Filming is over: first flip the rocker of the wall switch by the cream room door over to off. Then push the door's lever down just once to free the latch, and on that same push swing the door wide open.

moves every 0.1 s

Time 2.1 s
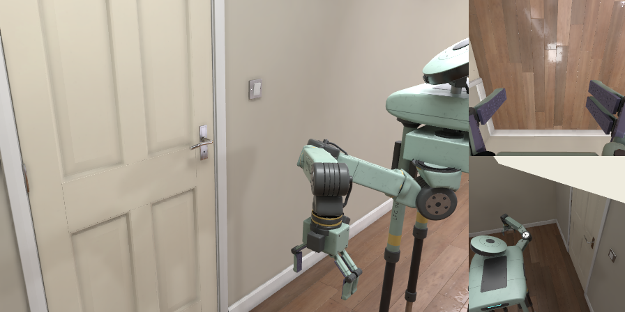C519 R551644450500600500572500431120e563600537

R500500500500500500460
R499497503498502498460
R497492507494505495460
R495485514489509491460
R492478521483513486460
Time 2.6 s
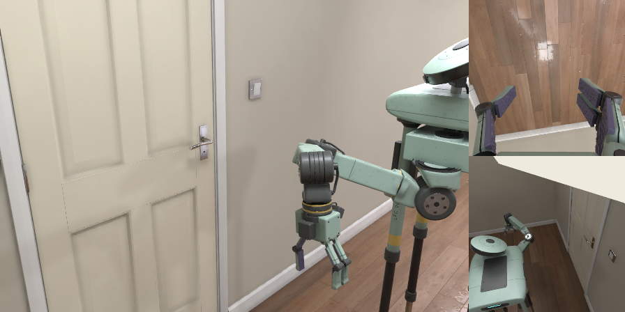C519 R550640453507599491566489426097e563602544

R490473526479516482460
R489468531476518480460
R489466533475518479460
R488465534475518478460
R488465535474517477460
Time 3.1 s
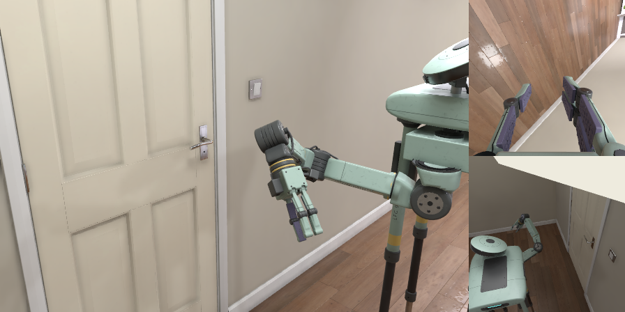C519 R543621471531573439522432430047e566618573

R488464537473515477460e516541541
R487463538472514477460e519542537
R487463538472512476467
R488465539472510476500
R487465541472509476500
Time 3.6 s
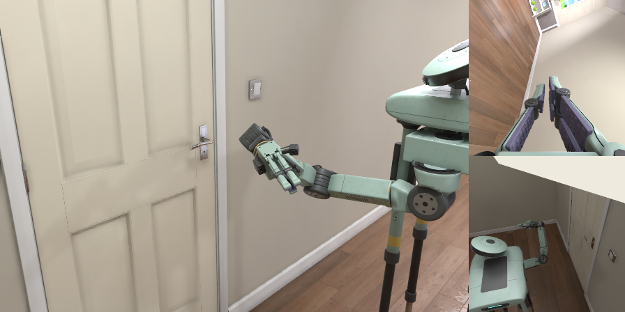C519 R537603491533523408477408469007e575642591

R487465543471507475500
R487465545470504475500e518545504
R487467546470502476500e516541499
R487468547470500476500e514540494
R487469550469497477500e511540488
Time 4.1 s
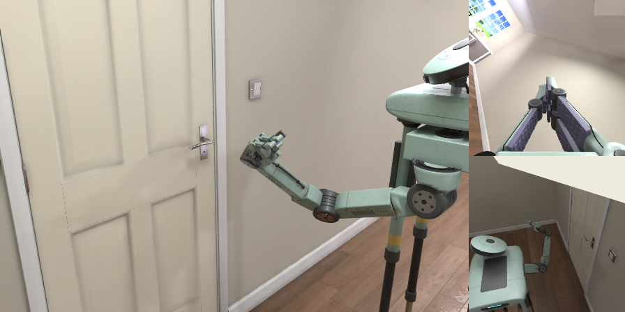C519 R529582519519453414433430523000e584665593

R487470551469494478500e508536484
R487471555467492479500e507533482
R488472557467490481500
R489474558468488482500
R490477559469487484500
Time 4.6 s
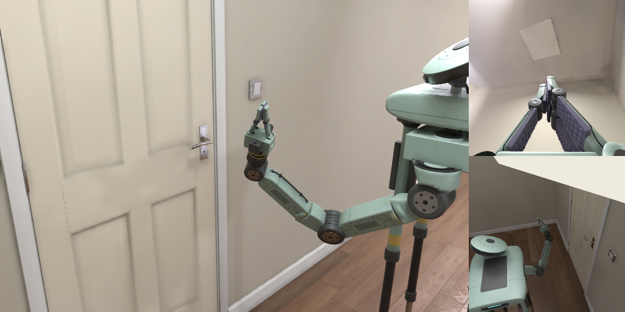C519 R523566550504409458409479536000e588681584

R491479561469485485500
R491481561469483487500e495512476
R491484560470482489500e492507477
R492486561471480491500
R494488564472479493500
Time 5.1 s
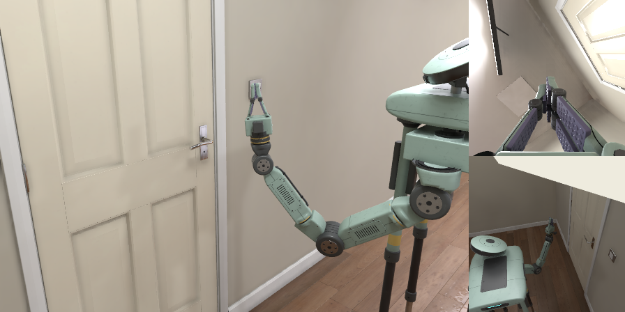C519 R519557582490401506401511510000e585686573

R497490564473478495500
R500493562475477498500
R503495561477477501500
R506498563478476503500
R509501562480476505500
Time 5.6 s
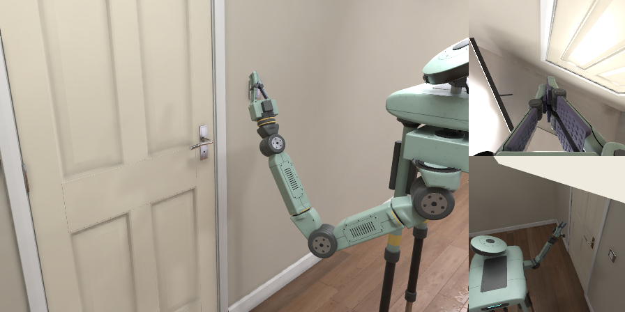C519 R520554621476413543409504458000e576681561

R512504561482476508500
R515506562483475510500e478472478
R516508560484476510500e475464477
R517509559485477511500e477459485
R514511558485477510500e482457498
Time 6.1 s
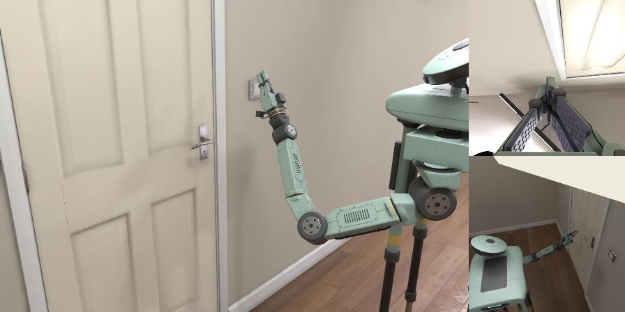C519 R528557652470421554435476428000e566666555

R514511560485476510500e487457508
R512513561483476509500e491456518
R509514562482475506500e495453524
R505515560479474504500
R503516560476473502500
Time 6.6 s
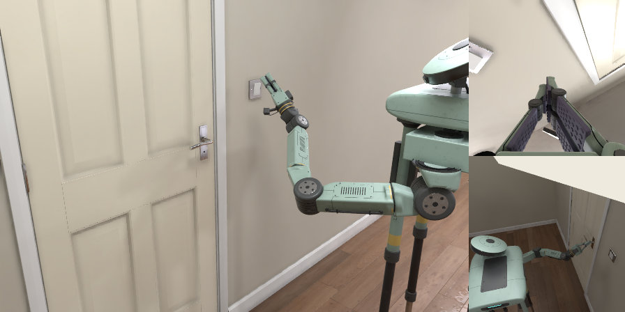C519 R535566689451437560482440422000e563643566

R501517558473473500500
R499516552472475498500
R499515545470477496500
R500514539469480495500
R500512531471484495500
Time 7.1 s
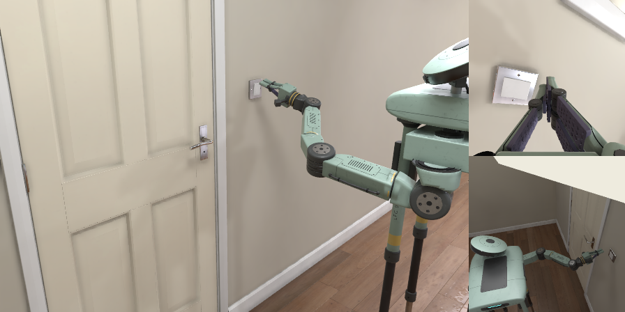C519 R535574715424472558505408462000e575620590

R500510525474488495500
R500509519478492495500
R501507514481494495500
R500506510485496496500
R500504506490499497500
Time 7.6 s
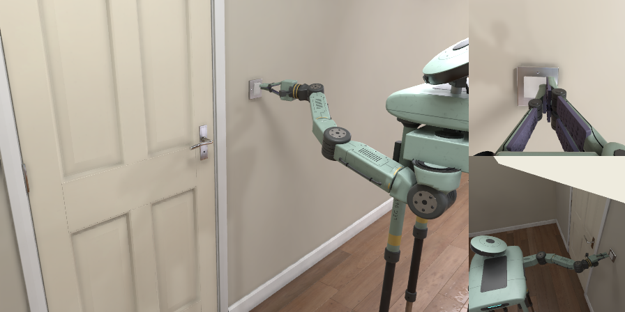C519 R535579723416497553501400497000e591610605

R500503503495500498500
R500501501498500499500
hold
hold
hold
R499500501
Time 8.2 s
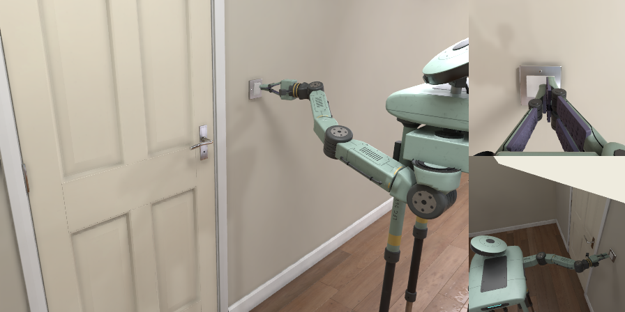C519 R535579724416500554500400500000e592609606

R498500502
R497501504
R496501504
R496501503500499500500
R497501503
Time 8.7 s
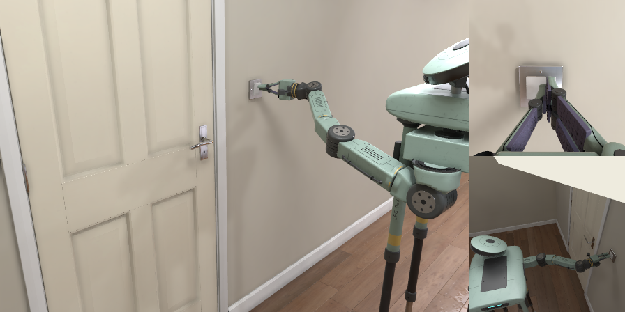C519 R533580726415500553500400500000e595609608

R498501504
R497501504
R497501504
R497500503
R497500503
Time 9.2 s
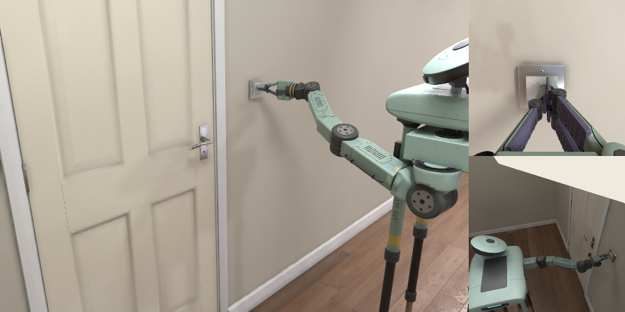C519 R531580728415500553500400500000e599609611

R498500503
R497500503
R497500503
R500500500
hold
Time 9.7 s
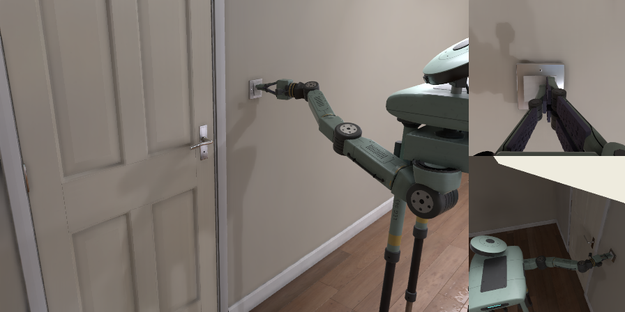C519 R531580729415500553500400500000e601608612

hold
hold
hold
hold
R502500495501500500540
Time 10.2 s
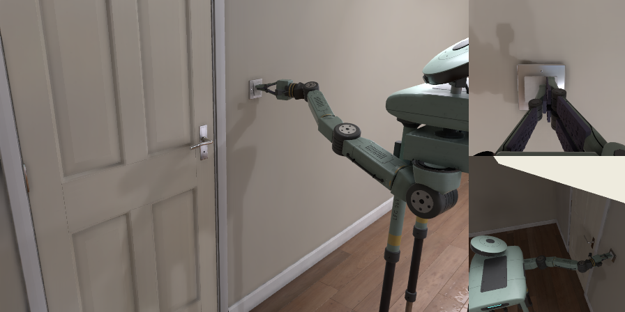C519 R531580728415500553500400500000e601608612

R504502488501500500540
R502506476500500500540
R500511467499500500540
R493516461500499499540
R487520456500498499536
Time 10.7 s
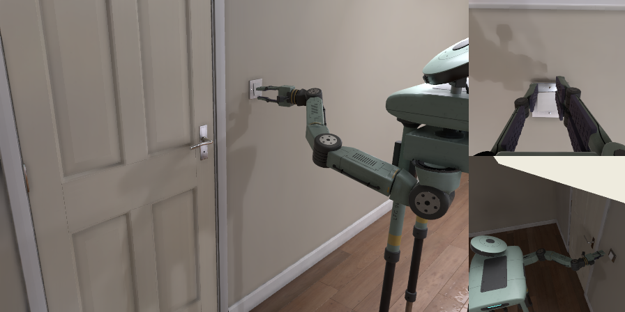C519 R531586712415500553500400499034e581614596

R481523457500496500500e469512464
R478524458500493500500
R475524460500491499500
R473524461500489498500
R471525462500487499500
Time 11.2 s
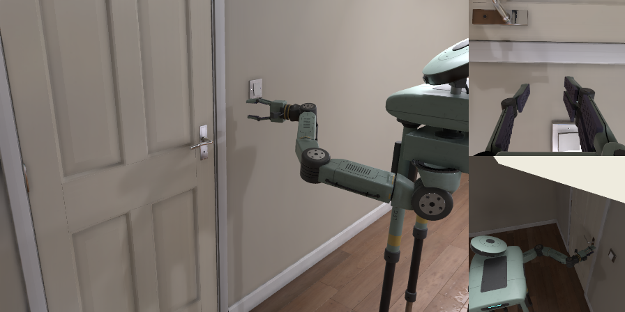C519 R518599690408501539499400499056e568621580

R470525463500487499500
R469524465500486499500e494509489
R467525465500485499500e496508492
R467524467501486499500e496509494
R464524467501485499500
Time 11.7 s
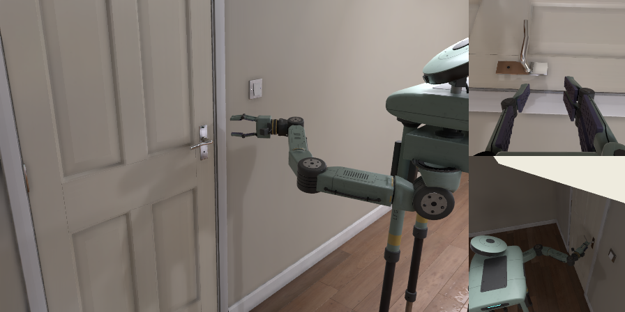C519 R500612670401502514498400497056e565627573

R465522471500486499500
R464523473500486499500
R460520474500486499500
R461518478500488499500
R464515483501490499500
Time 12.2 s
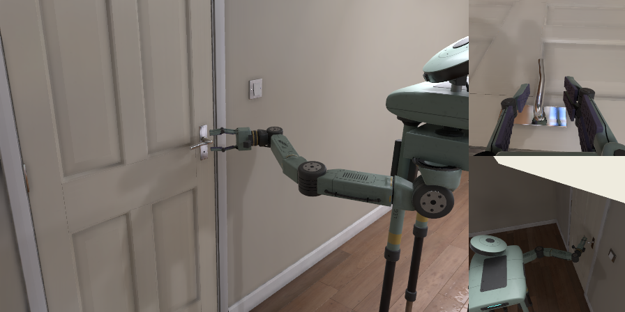C519 R481622657400503491497400497056e566632577

R468511489501493499500
R473507494500496500500
R478504498500498500460
R484502500500499500460
R490500501500500500460
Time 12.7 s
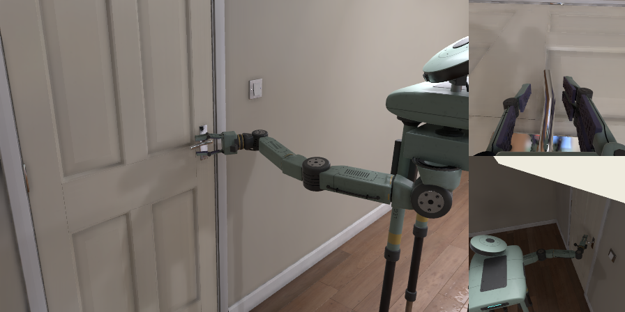C519 R467626654402504482497400496049e571631586

R496499502500500500460
R499500502500500500460
R501500501500501500463
hold
hold
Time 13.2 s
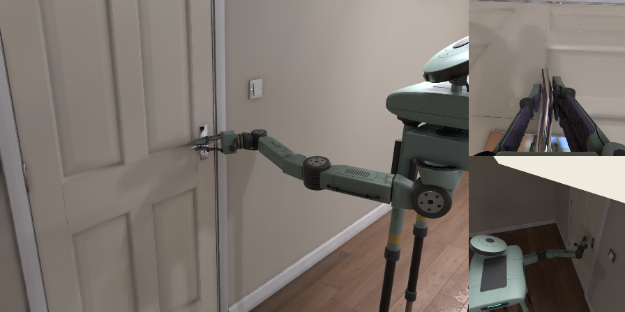C519 R466626654402504483497400496018e572631587

hold
R499505501503500497500
R499508501506500494500
R500513501509499491500
R500516501511500488500
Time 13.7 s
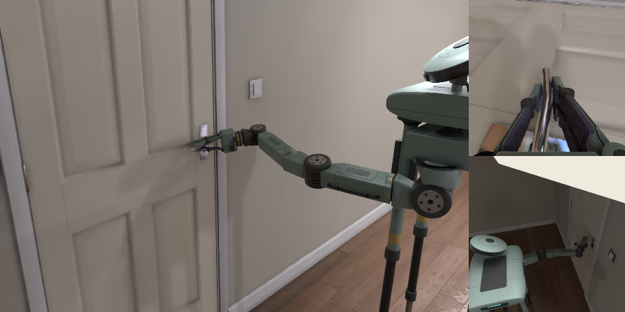C519 R466628654403517484486402483016e573629588

R501517502512500487500
R502517502513500487500
R503517503513500487500
R503517504513500487500
R503517506513500487500
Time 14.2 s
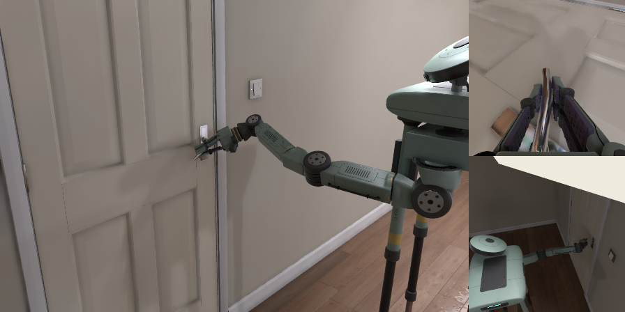C519 R467633655410542491465415462016e573627588

R504516505512500488500
R507514502509501491500
R510510496504502495500
R514508488501503498500
R518507482500505499500e479523459
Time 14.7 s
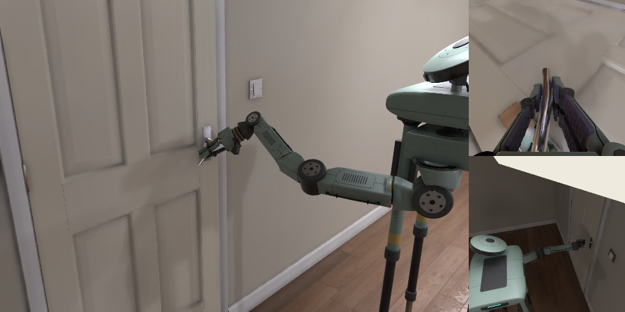C519 R473636651416554502452427452016e567631579

R522507475499506499500e482526453
R526507469499507500500e485528448
R529507463499508500500e489530447
R530507459498509499500e494529446
R528507458498509499500e498524449
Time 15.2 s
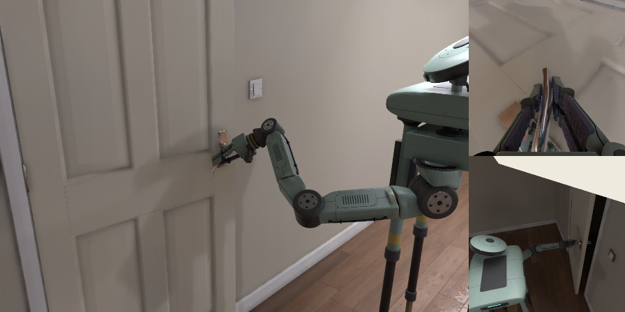C519 R488636631417554515445427459016e560646549

R527507457498508499500
R525507456497507499500
R523507455496507499500
R522507454495506498500
R520507453494506498500
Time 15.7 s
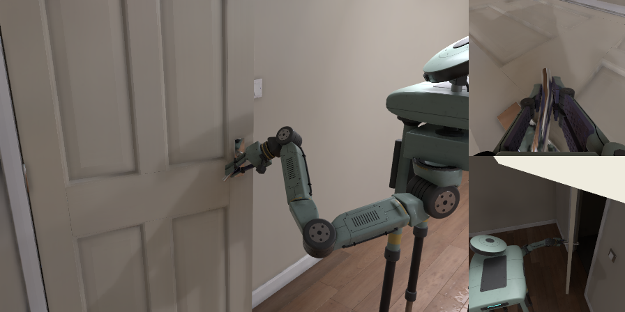C519 R499636608420556524439428467016e563657523

R519507451494506498500
R517507450494505498500
R514507451493504499500
R513507451492503498500
R511507449492503498500
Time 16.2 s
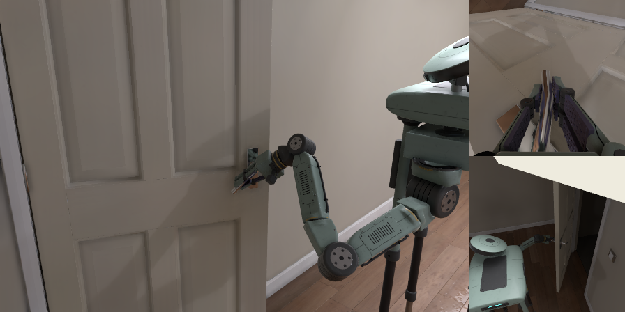C519 R508637577425560527434427480016e572664502

R509506447492503499500e522503464
R507505446492503499500
R505506447492503499500
R503506447492502499500
R501505447492502500500
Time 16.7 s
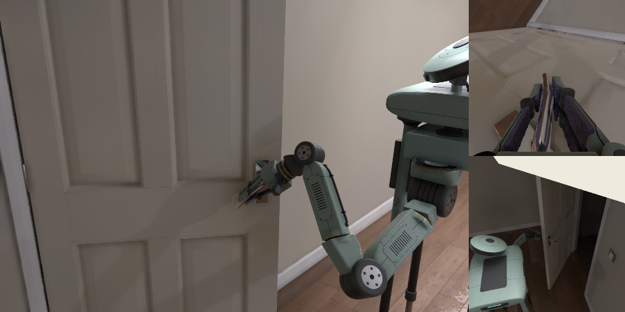C519 R511637551428564525432427491016e585666484

R499505445492502500500
R498505445493502500500
R496506445494503500500
R494506446494503501500
R492506446494503502500
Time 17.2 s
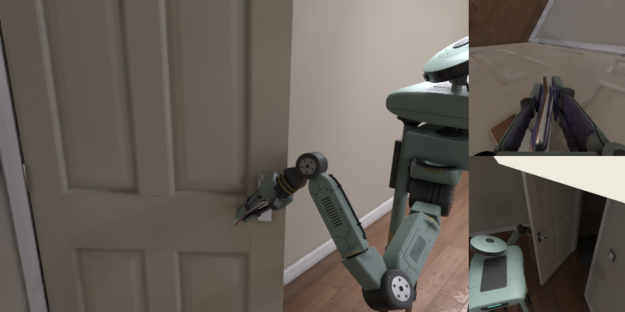C519 R509637521430568523431427504016e597666473

R491505447494503502500
R488505446495503502500
R487505446496504502500
R485506447497505502500
R483505446497506502500
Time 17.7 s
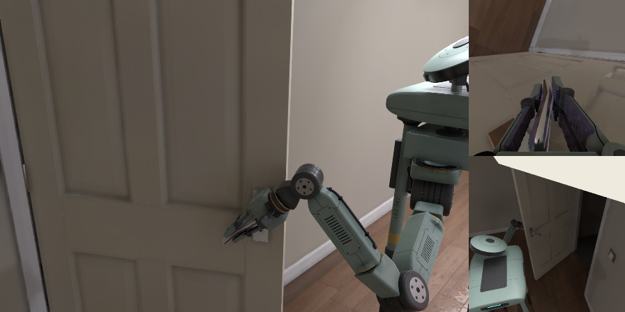C519 R503637493431568524433427517015e603663467

R481505448498506501500
R479505448499506502500
R477505450500507501500
R476505451500507501500
R477505456499506501500
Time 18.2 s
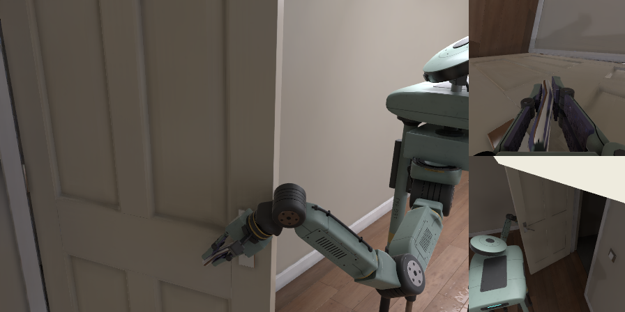C519 R491637466436568535437427528015e599650465

R478505461499506501500
R480505467500505501500
R483505473500503501500
R487505480499501501500
R491505486500500501500
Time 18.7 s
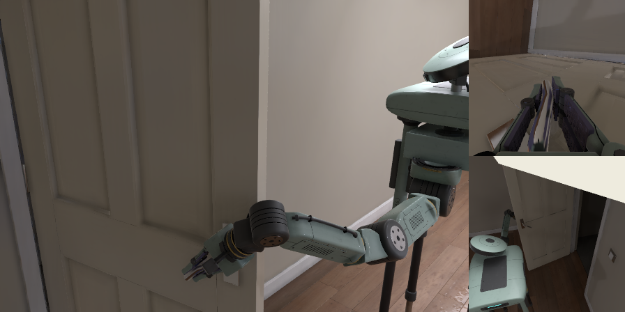C519 R481637450439568542442427535015e589631470

R493503491502500505500
R493501494505500509500
R492498494507500512500
R490496494509500515500
R491494495511500516500
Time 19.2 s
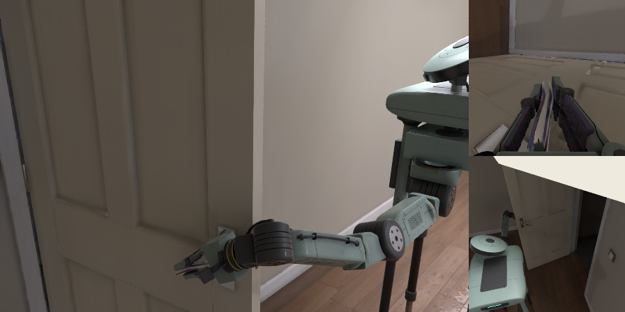C519 R477633448429550550458413527015e587630471

R492494496511499516500
R493494497511499516500
R494494497510499515500
R495496497509499512500
R497497498508499510500
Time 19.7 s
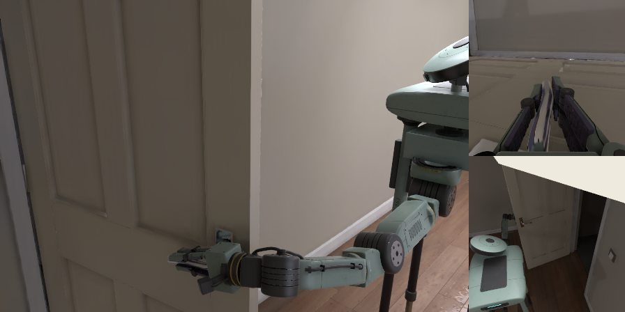C519 R475628447421523556481403513015e588638471

R498499498506499508500
R498500498505499507540
R498500498505499506500
R498501498504499504500
hold
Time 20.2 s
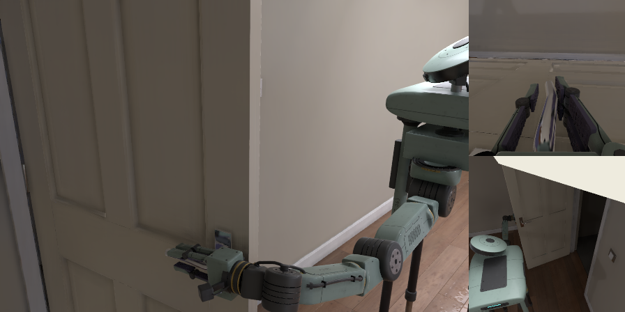C519 R474627446419510557491400505027e588642471

hold
hold
hold
hold
hold
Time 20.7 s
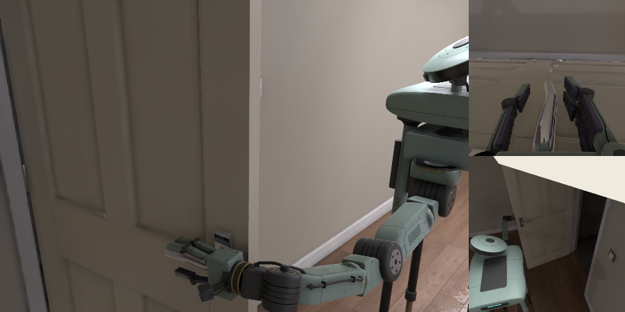C519 R474627447418509557492400504056e588643472

R503500495500498501512
R507499488500496501530
R514499478500493501500e516516489
R519498469500491501540
R523498462500489502539
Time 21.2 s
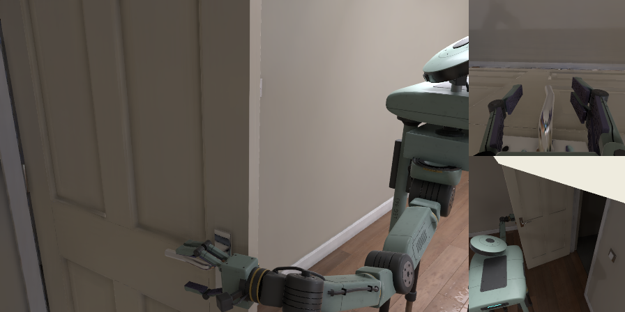C519 R481626435412507547493400503083e595649468

R526498457500487502540
R529498455500487502532
R528497458499488502500
R523498465499489501500
R519499472500491501500
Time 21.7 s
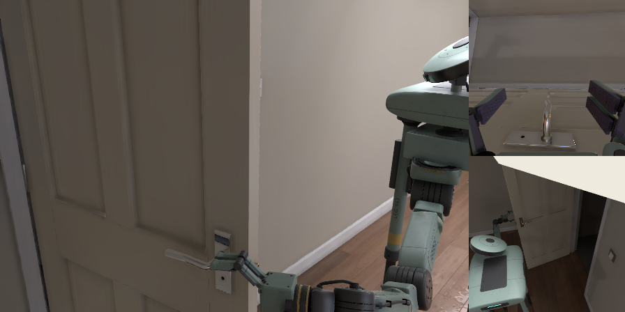C519 R495625413403505525496400503120e605657463

R514499480500494501500
R509499488500497501500
R504500495
R501501498500499500500
hold
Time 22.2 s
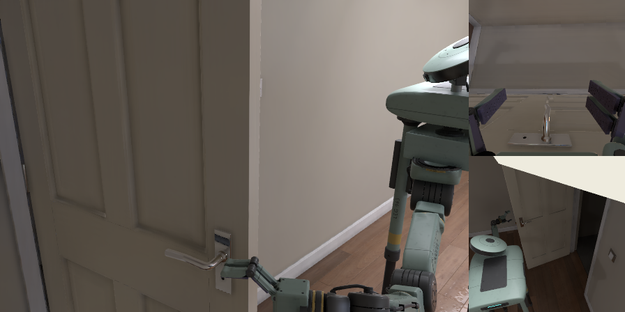C519 R499625409402504521497400503120e608658462

hold
hold
hold
hold
hold
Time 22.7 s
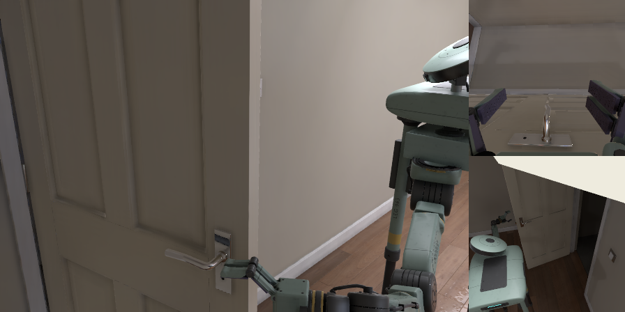C519 R498625409402504521497400503120e608658462

hold
hold
hold
hold
hold
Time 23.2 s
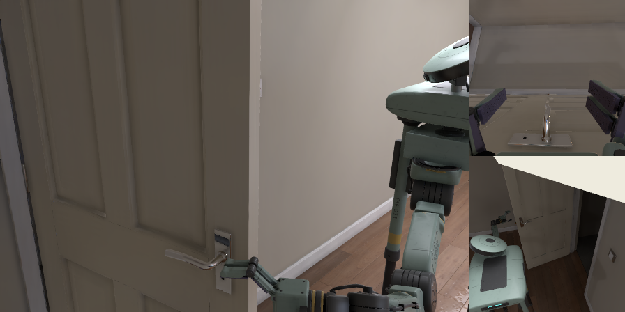C519 R498625409402504521497400503120e608658462

done
